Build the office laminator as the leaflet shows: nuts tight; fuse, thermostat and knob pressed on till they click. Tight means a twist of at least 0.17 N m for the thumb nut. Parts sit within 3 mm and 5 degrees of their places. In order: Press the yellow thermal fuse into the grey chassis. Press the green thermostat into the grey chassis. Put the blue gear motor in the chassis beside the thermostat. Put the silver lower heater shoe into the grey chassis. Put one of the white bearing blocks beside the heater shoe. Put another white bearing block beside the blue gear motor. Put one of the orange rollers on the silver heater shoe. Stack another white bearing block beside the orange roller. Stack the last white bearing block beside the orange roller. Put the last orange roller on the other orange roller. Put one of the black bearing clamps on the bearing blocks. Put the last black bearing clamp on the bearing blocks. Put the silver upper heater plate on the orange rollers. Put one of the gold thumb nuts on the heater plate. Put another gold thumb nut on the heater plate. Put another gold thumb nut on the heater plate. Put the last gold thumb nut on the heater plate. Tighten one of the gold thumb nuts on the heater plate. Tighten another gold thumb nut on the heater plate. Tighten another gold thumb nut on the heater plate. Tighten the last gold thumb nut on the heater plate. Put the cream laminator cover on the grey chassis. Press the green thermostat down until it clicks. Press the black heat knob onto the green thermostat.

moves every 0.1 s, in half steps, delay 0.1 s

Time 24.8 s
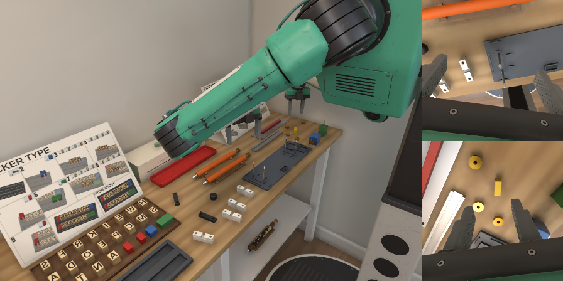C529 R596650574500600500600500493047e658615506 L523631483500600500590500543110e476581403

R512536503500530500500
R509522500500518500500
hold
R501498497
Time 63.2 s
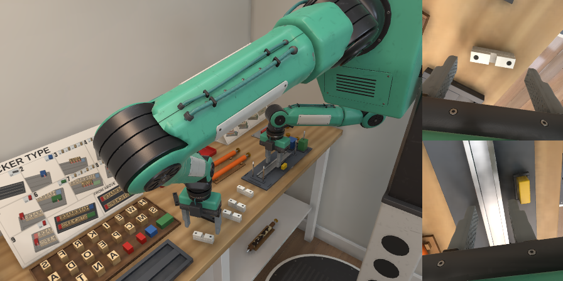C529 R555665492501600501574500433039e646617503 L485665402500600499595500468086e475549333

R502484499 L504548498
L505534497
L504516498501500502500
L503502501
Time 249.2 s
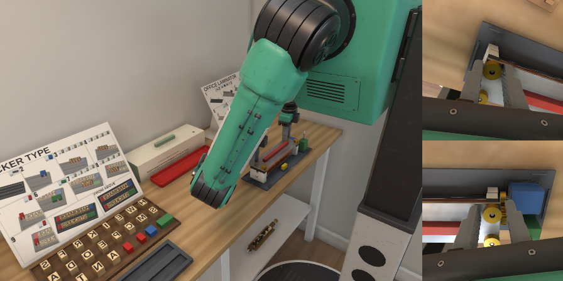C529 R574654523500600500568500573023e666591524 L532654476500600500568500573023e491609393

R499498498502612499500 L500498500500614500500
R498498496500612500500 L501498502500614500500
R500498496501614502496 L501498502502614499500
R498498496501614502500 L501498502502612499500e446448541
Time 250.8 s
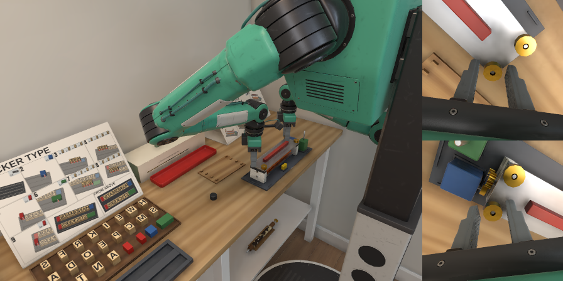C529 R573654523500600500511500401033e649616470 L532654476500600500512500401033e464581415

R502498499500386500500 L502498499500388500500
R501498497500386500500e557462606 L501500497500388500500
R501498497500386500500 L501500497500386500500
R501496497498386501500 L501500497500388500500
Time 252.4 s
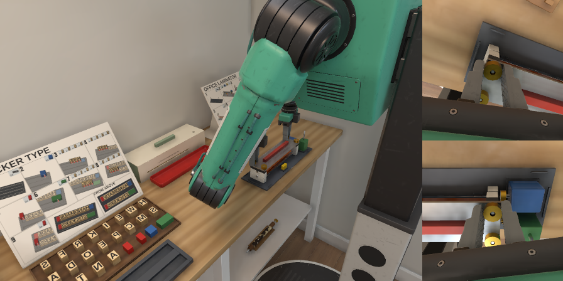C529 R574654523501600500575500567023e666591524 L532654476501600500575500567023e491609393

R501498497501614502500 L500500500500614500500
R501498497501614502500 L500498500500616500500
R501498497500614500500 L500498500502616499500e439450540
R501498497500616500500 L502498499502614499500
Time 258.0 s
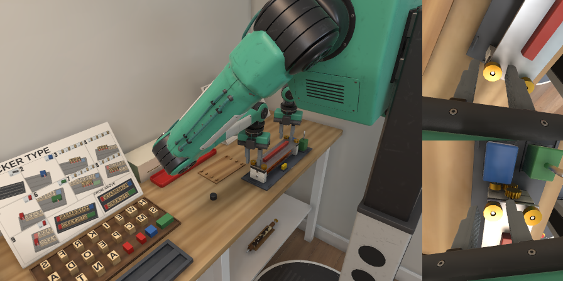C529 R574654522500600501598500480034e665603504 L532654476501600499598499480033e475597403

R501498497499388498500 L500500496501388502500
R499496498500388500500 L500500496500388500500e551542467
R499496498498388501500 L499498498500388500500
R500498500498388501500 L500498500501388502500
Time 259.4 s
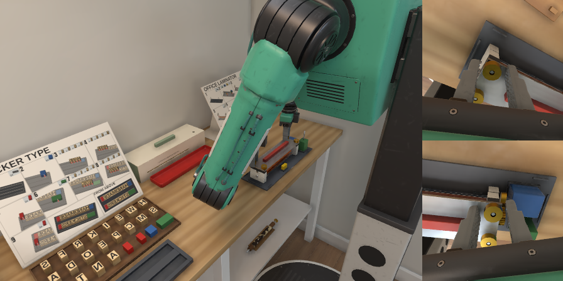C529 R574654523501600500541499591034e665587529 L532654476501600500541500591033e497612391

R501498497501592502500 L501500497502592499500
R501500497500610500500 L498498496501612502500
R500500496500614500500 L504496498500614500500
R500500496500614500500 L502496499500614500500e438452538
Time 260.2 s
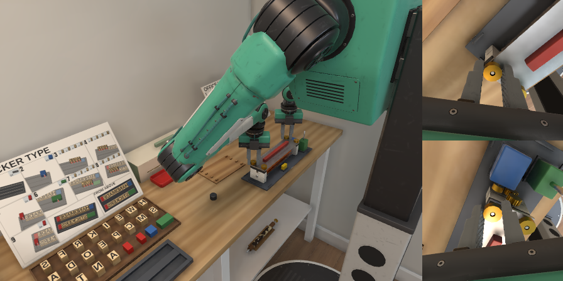C529 R574654523500600501591500459023e664605500 L532654476500600500591500459023e473594405

R498498496501614502500 L501494497500614500500
R498498496501614502500e451540397 L503494496500614500500e463444544
R499498498501614502500 L504494498500612500500
R499498498501614502500e433530401 L503496496500612500500
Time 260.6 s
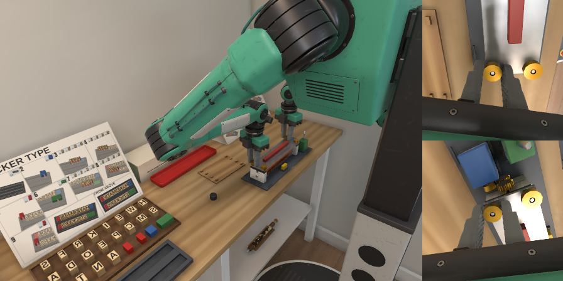C529 R574654523501600500541500409023e654614478 L532654476500600500540500409023e465583414

R499498498501606502500 L501496497502606499500
R499498498500570500500 L501496497500568500500
R499498498500522500514 L501496497500520500514
R499498498500460500511e528494540 L501496497500460500511
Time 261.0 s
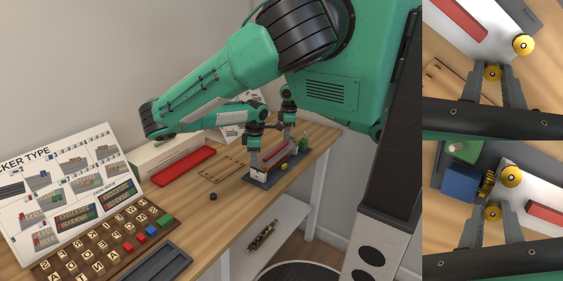C529 R574654523501600500481500402023e645617465 L532654476500600500481500402022e463577419

R499498498500412500500 L502498499500412500500
R502498499500392500500e566474601 L500500500500392500500
R501498497500388500500 L500500500500388500500
R501498497500386500500 L499500498500388500500
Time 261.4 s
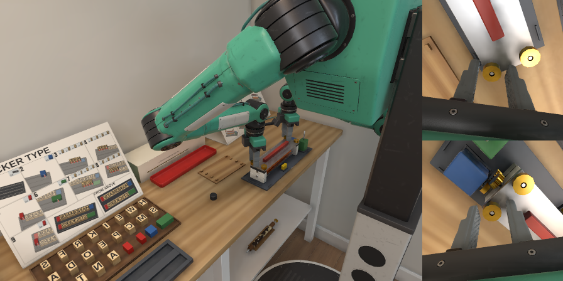C529 R574654523501600501541500409034e657612484 L532654476500600500541500409033e467586411

R499498498498386501500e545456607 L500500496500386500500e532548465
R499498498498388501500 L498500496500388500500
R500498500498388501500 L499498498500388500500
R499498498498386501500 L501498497498388501500
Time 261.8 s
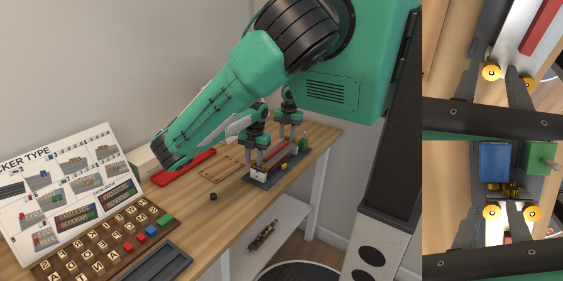C529 R574654522500600501595500469034e665602505 L532654476501600500595499470033e475597403

R499498498500386500500 L501498497498388501500
R499498498500388500500 L499500498501388502500
R499496498498388501500 L499500498501388502500e556540469
R501496497497388499500 L501500497500388500500
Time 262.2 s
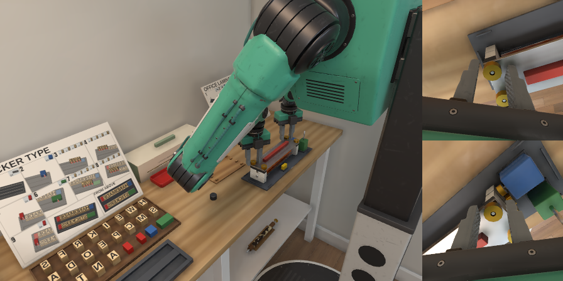C529 R574654523500600501586500550034e666592522 L532654476500600500587500550033e487606395

R501498497499396498500 L501500497500394500500
R501498497500432500500 L500500496501432502500
R501498497500480500486 L501498497501480502486
R498498496500540500500 L499498498503540501500e467484514
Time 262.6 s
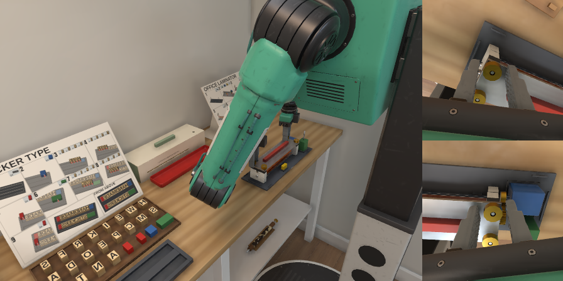C529 R574654523500600500542499591034e665587530 L532654476501600500542500591033e496612391

R498498496500588500500 L499498498502588499500
R499498498501610502500 L500498500500610500500
R499498498501614502500 L500498500500614500500
R499498498501614502500 L500496500502616499500e438450538
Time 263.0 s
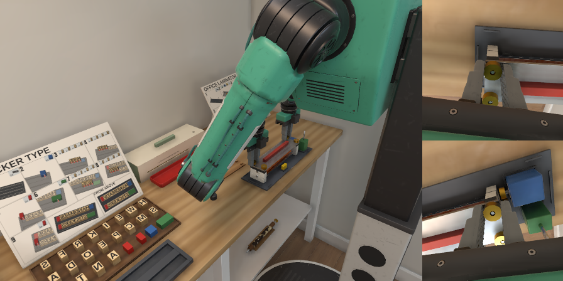C529 R574654523500600500587499550022e666594519 L532654476500600500587500550021e484604397

R499500498501616502500 L502496499502616499500
R499500498500616500500 L502496499500614500500
R499498498500614500500 L502496499500614500500
R499498498501614502500e470548406 L502496499502614499500e454446544
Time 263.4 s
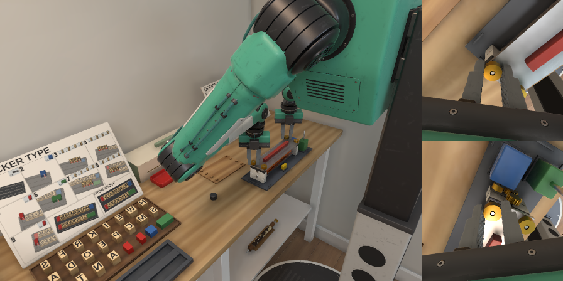C529 R574654523501600500595499469022e663605500 L532654476500600499595500469021e473594405

R499500498501616502500 L502496499502614499500
R499498498501616502500 L501496497500614500500
R499498498503614501500e443536399 L501496497500614500500
R499498498502614499500 L501496497500612500500
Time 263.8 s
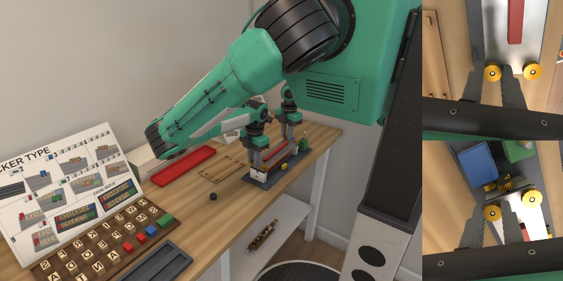C529 R574654523500600500541500409022e655614479 L532654476500600500540499409021e465583414

R499498498500608500500e430524409 L499498498503604501500
R499500498500572500500 L499498498502568499500
R501500497500532500500 L500498500500528500500
hold
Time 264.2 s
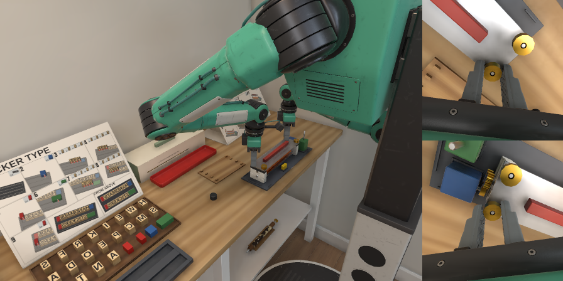C529 R574654523500600500481500402021e645617466 L532654476501600500480500402021e463576419

hold
R501500497500500500510 L500498500501500502510
hold
hold
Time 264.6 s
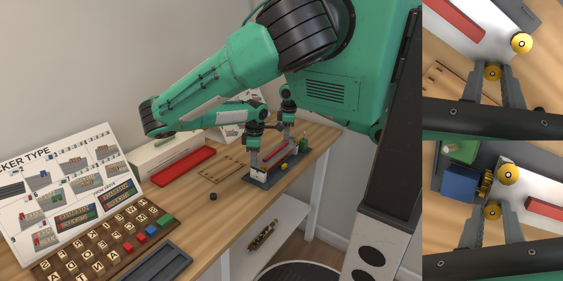C529 R574654523500600500479500402031e645617465 L532654476500600500479500402031e463576420

hold
R501498497501492502500 L501498497500492500500
R501498497501454502500 L501498497500454500500
R501498497502412499500e558482583 L501498497500412500500
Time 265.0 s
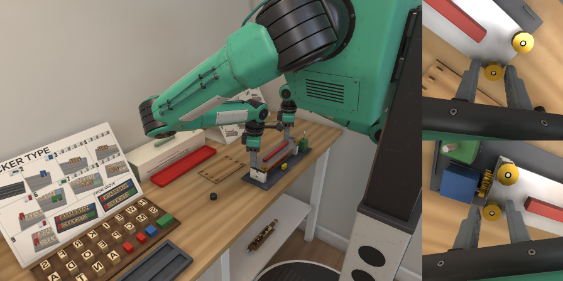C529 R574654522500600500485500401031e648616468 L532654476500600500485500401031e463578418

R502498499500392500500 L501500497500390500500
R503498501500386500500 L501500497500386500500
R502498499500386500500e550462609 L501500497500386500500e528548460
R499498498500386500500 L501498497500388500500
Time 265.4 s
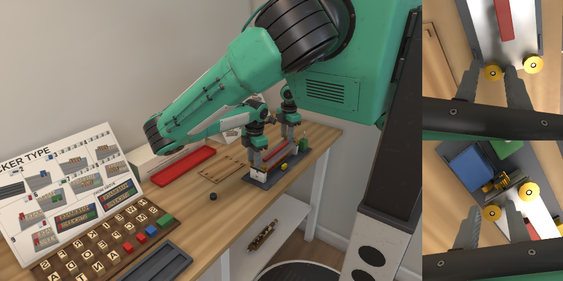C529 R574654523500600501568501427031e661609490 L532654476501600500568499427031e469589409

R499498498497388499500 L501498497500388500500
R501498497497388499500 L501500497500386500500
R502496499498386501500 L501500497501386502500
R501496497498386501500 L501498497501388502500
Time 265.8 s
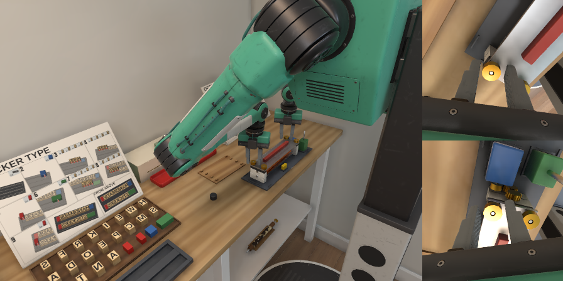C529 R574654523500600501600500502031e666599510 L532654476501600500600499502031e478600401

R501498497500388500500 L501498497500388500500e551540467
R499498498500388500500 L499498498500386500500
R499498498497388499500 L499498498500386500500
R501498497497394499500 L500500496500396500500
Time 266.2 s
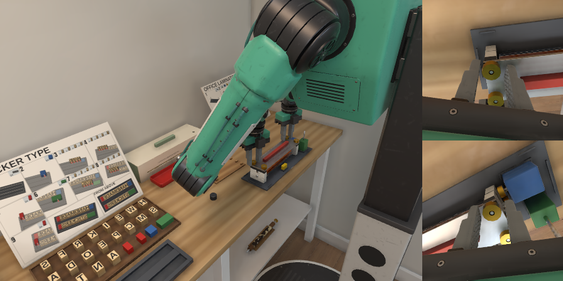C529 R574654523500600501573499568031e666589526 L532654476501600500573500568031e490609394

R501496497500434500500 L500500496501434502500
R500496496500476500500 L501498497501476502500
R498498496 L499498498
R499498498500500500483 L497498499500500500483
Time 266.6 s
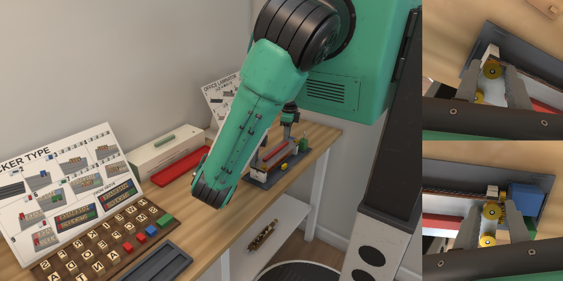C529 R574654522501600500540500591031e665586530 L533654476500600500541500591031e496612391

R499498498
hold
hold
R499498498501508502491 L502498499500508500500
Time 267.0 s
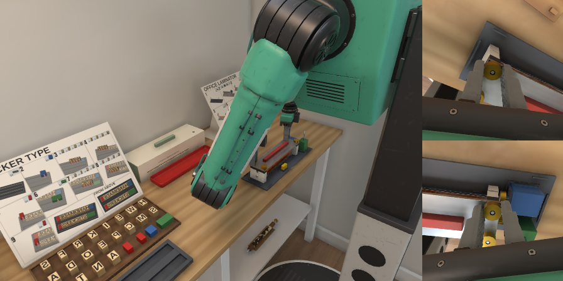C529 R574654523501600500540500591022e665586530 L532654476500600500540500592022e496612391

R499498498501546502500 L502498499502548499491e463482515
R499498498500588500500 L502498499502590499500
R499498498500610500500 L502498499502610499500
R499498498501614502500 L501498497500614500500e435454535
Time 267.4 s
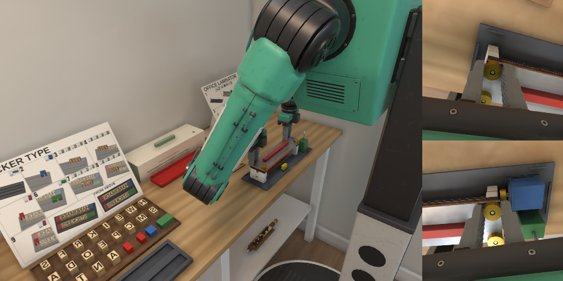C529 R574654523501600500575500567022e666592522 L532654476501600500575500566022e486606396

R499498498501616502500 L501498497500616500500
R501500497500610500500 L501498497500610500500
R501500497500584500500 L501498497502584499500
R501498497500464500500 L501498497500464500500
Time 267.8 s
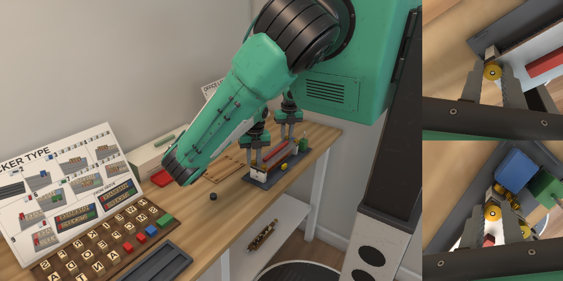C529 R574654523500600500600500493021e666601508 L532654476500600500600500492022e476598402

hold
hold
hold
hold
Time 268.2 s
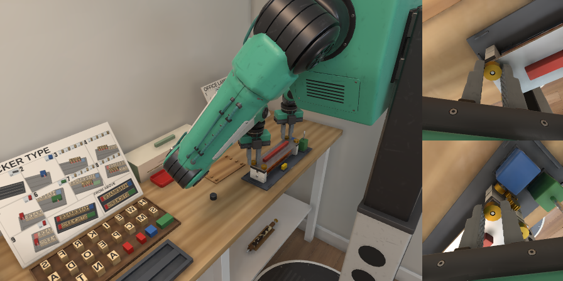C529 R574654523500600500599500515021e666597514 L532654476500600500599500516022e480601400

R501498497500522500500 L501498497500522500500
R501498497500542500500 L499498498500542500500
R501498497500534500500 L499498498500534500500
hold
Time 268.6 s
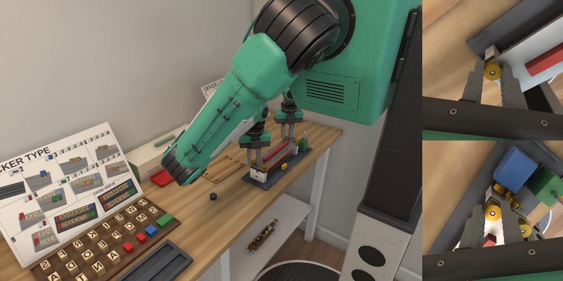C529 R574654523500600500600500498021e666600509 L532654476500600499600500497021e477599401

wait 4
L499496498
hold
hold
R502498499502524499500 L499498498500522500500e485484511
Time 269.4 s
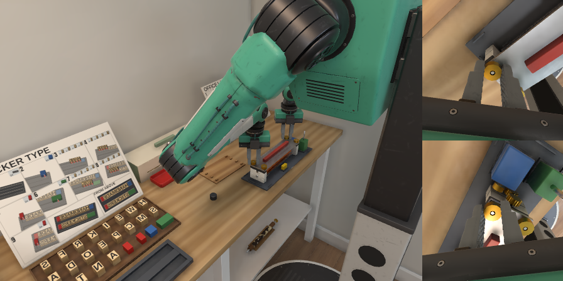C529 R574654523500600500600500494021e666600509 L532654476500600499600500493021e477599401

R502496499502544499500 L499498498500542500500
R502496499500536500500 L499498498502534499500
hold
hold
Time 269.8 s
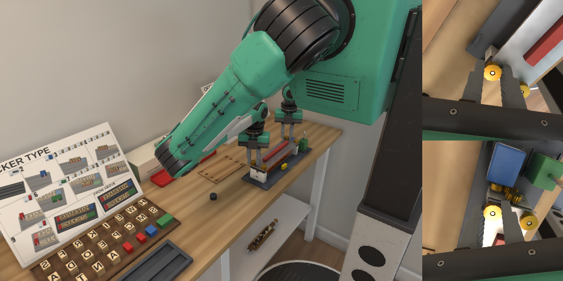C529 R574654523500600500597500475022e665602504 L532654476501600500597499475021e474596403

R501498497502514499500 L498498496501516502500
R501498497502526499500 L498498496501526502500
R503496496500520500500 L498498496500520500500
hold
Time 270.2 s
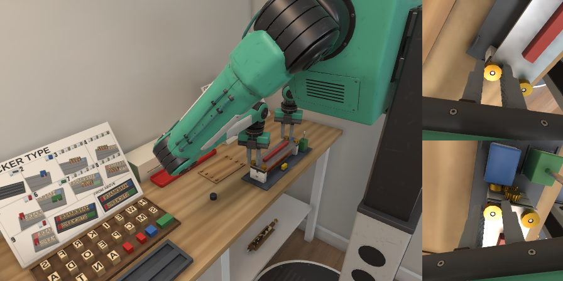C529 R574654523500600500593500463022e664604501 L532654476501600500593499464021e473594405

R503498496500502500500
hold
R501498497500504500500 L498498496501504502500
R501498497500524500500 L498498496501516502500
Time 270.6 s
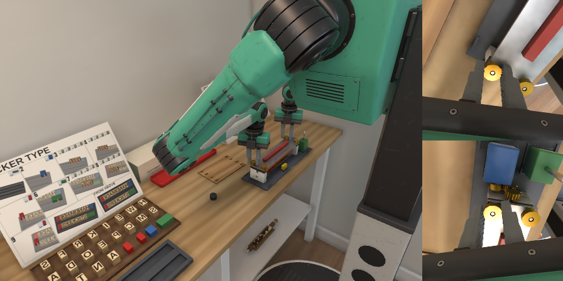C529 R574654523499600500593500462022e665604501 L532654476501600500593499463021e473594405

R501498497500542500500 L498498496500526500500
R501500497502532499500e488514479 L496498497500520500500
hold
R501500497500502500500
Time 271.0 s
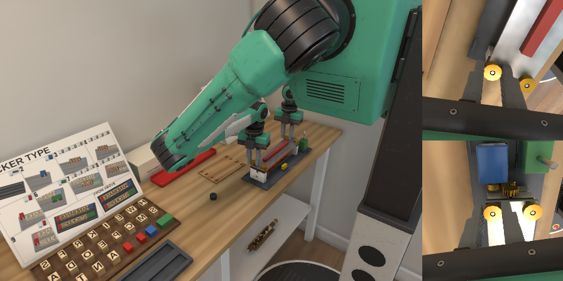C529 R574654523500600501583501444022e663606496 L532654476501600500588499452021e472593406

hold
hold
R500500496500522500500 L499498498501514502500
R500500496500542500500 L499498498501526502500
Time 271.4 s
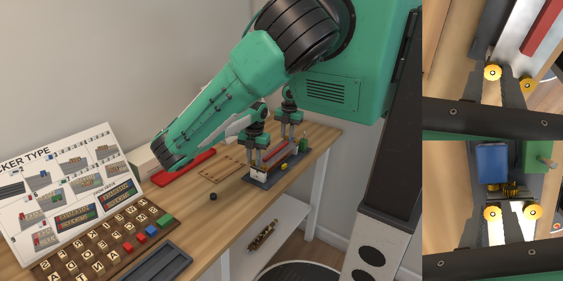C529 R574654523499600500579500439022e663607495 L532654476501600500586499449021e471593406

R500498496500532500500 L499498498500522500500
R500498496499512498500
hold
R501498497500500500500
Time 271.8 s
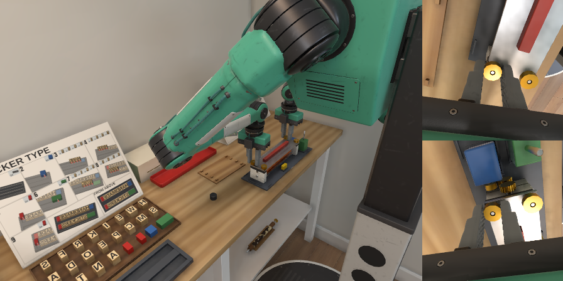C529 R574654523500600500569500428021e661609491 L532654476501600500581499442022e470591407

R501498497500502500500 L499498498501504502500
R499498498500522500500 L499496498501514502500
R499498498500540500500 L501496497500524500500
R498498496502532499500 L501496497500520500500
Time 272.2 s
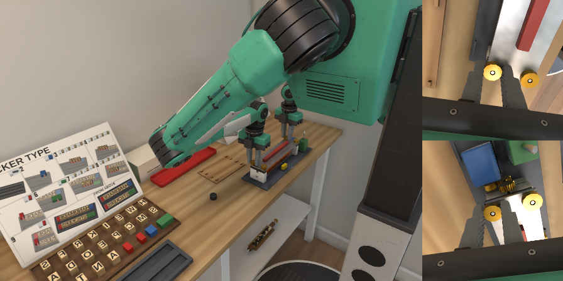C529 R574654523500600500558500419021e659611487 L532654476500600500576499435022e470590408

hold
R499498498500504500500
hold
R499498498501504502500 L501496497500504500500
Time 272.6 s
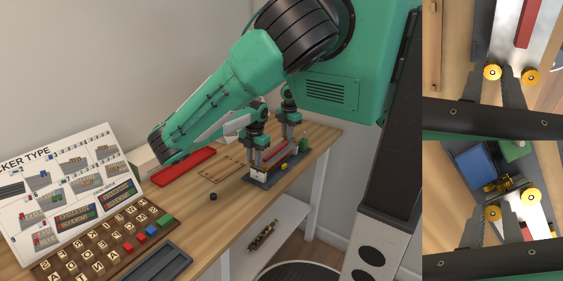C529 R574654523500600500553500415021e658611485 L532654476500600499573499432022e469590408

R499498498501514502500e495502494 L501496497500524500500
R499498498500524500500 L501498497502542499500
R499498498500520500500 L501498497502532499500
L500498496500512500500
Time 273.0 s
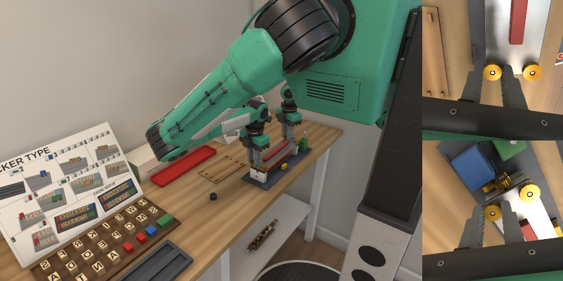C529 R574654523500600500543500410022e657612483 L532654476500600500558500418022e468587410

hold
hold
R500498500500524500500 L498498496500524500500
R500498500500544500500 L499498498500544500500
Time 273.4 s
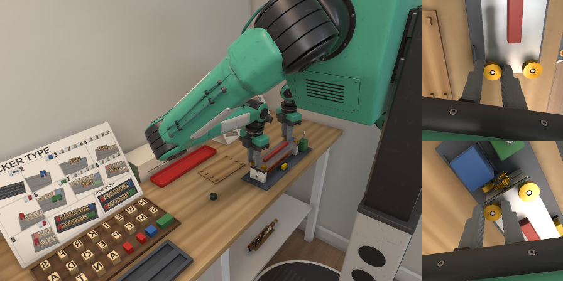C529 R574654523500600499537499407022e656613481 L532654476500600500552500415022e467586411

R499498498503534501500 L499498498500534500500
R499498498503514501500
R500498500
hold
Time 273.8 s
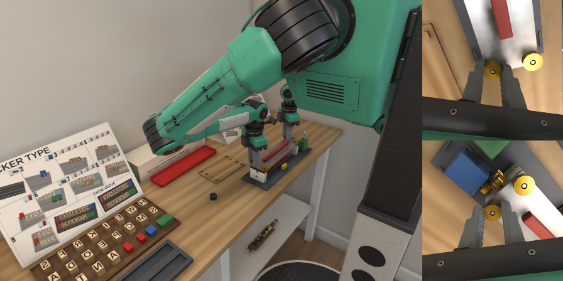C529 R574654523500600500523500403022e653614476 L532654476500600500539500408021e466584412

R500498500500504500500 L501498497500502500500
R500498500500524500500 L501498497500522500500
R500498500500540500500e476510469 L502500499500540500500e490476520
R500498500502532499500 L502500499500532500500
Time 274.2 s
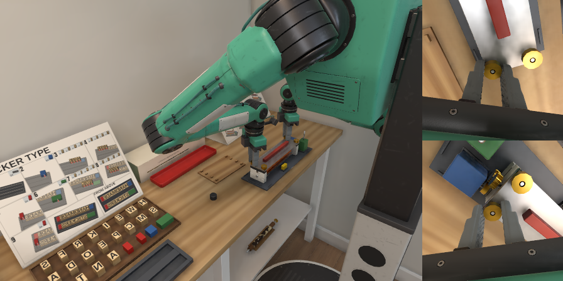C529 R574654523500600499508500400022e651615473 L532654476500600500526500403021e465582414

L501498497500514500500
hold
hold
R502498499500524500500
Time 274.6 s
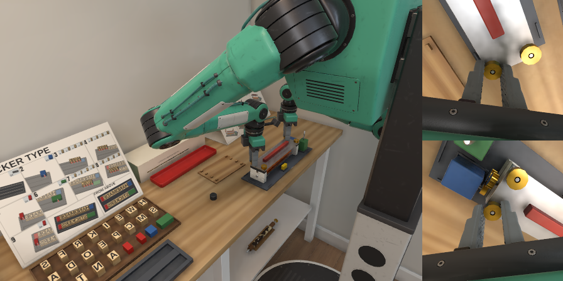C529 R574654523500600500502500400022e650616471 L532654476500600500520500402021e464581415

R502498499500542500500
R501498497501532502500
hold
R501498497502504499500
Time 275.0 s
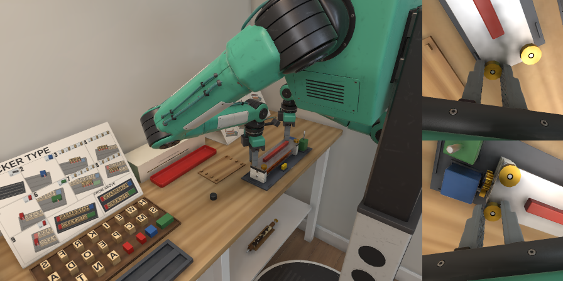C529 R574654523499600500482500402021e646617466 L532654476500600500520500402021e464581415

hold
R501498497500502500500
hold
hold
R500498500500514500500
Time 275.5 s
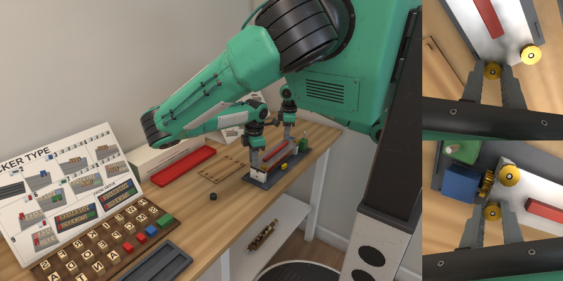C529 R574654523500600500481500402021e646617465 L532654476500600500520500402021e464581415

R500498500500526500500
R500498500500522500500e473504475
hold
hold
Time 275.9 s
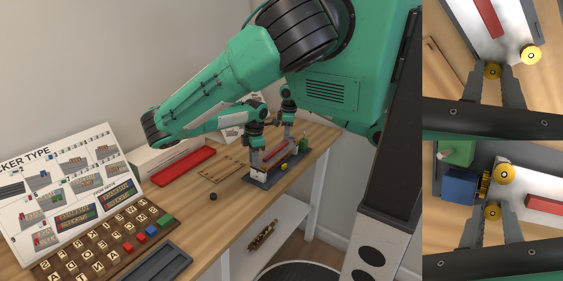C529 R574654523500600500470500405022e642617461 L532654476500600500520500402021e465581415

R502498499
R502498499500504500500
R500498500500514500500e473504475
R500498500502524499500e451506457
R500498500502520499500
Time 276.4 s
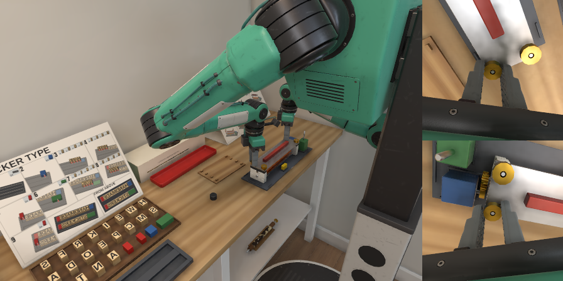C529 R574654523500600499464500407022e637618457 L532654476500600500520500402021e464581415

hold
R502498499
hold
R502498499501502502515
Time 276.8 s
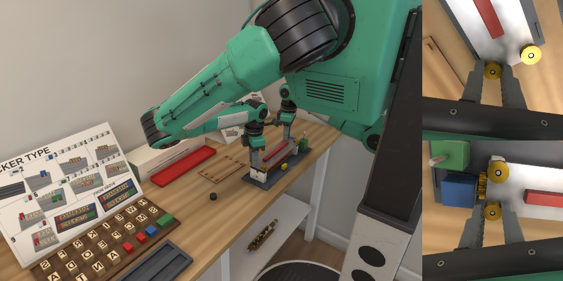C529 R574654523500600500458500409022e635618455 L532654476500600500520500402021e464581415

R502498499501500502509
R501500497500500500500
hold
R501498497500494500500e495502498
